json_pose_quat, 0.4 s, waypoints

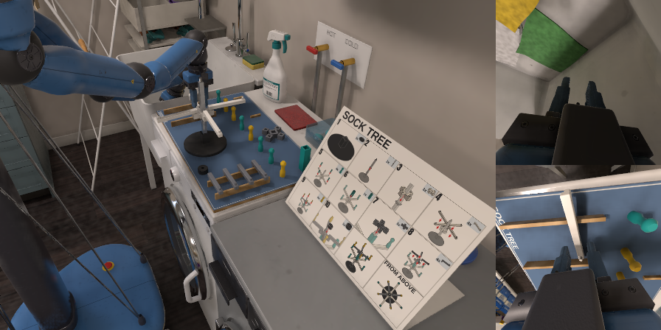R 555 182 903, -4 -4 -100, 100 9 -4, 30. L 489 453 753, -27 42 -87, -85 -53 0, 30. Base. Camera 174 -983 1570, 35 71 -62, 90 -44 0
{"right": {"position": [0.555, 0.182, 0.903], "rotation": [0.000, -0.675, -0.737, 0.026], "gripper": 0.030}, "left": {"position": [0.489, 0.453, 0.753], "rotation": [0.124, -0.846, 0.467, 0.226], "gripper": 0.030}, "base": [0.000, 0.000, 0.000]}

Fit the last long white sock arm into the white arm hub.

{"right": {"position": [0.555, 0.182, 0.880], "rotation": [0.002, -0.675, -0.737, 0.022], "gripper": 0.000}}
